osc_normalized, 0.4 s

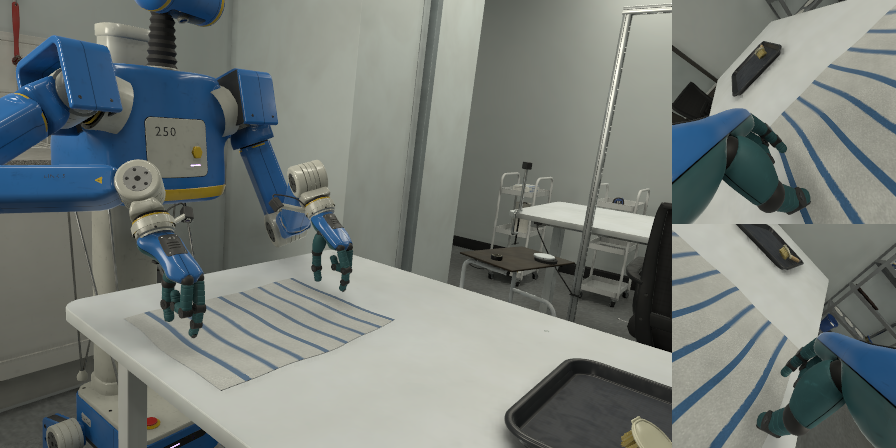R 513 -244 793, 0 0 -100, 100 -6 0, 36, tips 15 11 125, 15 82 126, 6 43 74. L 527 98 795, 0 0 -100, -100 6 0, 36, tips 15 -12 124, 15 -82 125, 6 -43 74. Camera 1154 -676 1120, -62 76 -20, 76 64 8

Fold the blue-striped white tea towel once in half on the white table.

[0.003, 0.000, -0.110, 0.000, 0.000, 0.000, 0.25, 0.000, 0.000, 0.000, 0.000, 0.000, 0.000, 0.000, 0.000, 0.000, -0.002, 0.000, -0.117, 0.000, 0.000, 0.000, 0.26, 0.000, 0.000, 0.000, 0.000, 0.000, 0.000, 0.000, 0.000, 0.000]
